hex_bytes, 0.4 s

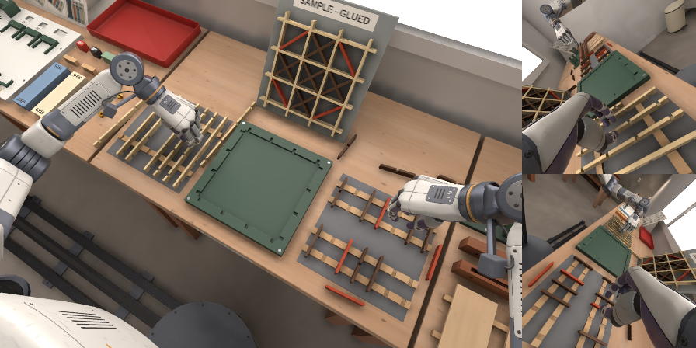R 247 602 192, -1 100 0, -86 0 51, 7, tips 15 31 124, 16 62 125, 6 44 74, -10 40 66, -21 39 59. L -232 695 455, 7 100 -4, -85 8 51, 14, tips 15 -32 124, 24 -61 126, 6 -61 125, -10 -40 66, -22 -39 60. Camera 740, -5 89 45, 100 5 0

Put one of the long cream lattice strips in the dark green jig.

800800800800800800ED78008008008008008008008008008008008008008008007DF7EE84B7E980E7E3DAF800800800800800800800800800800800800800800800
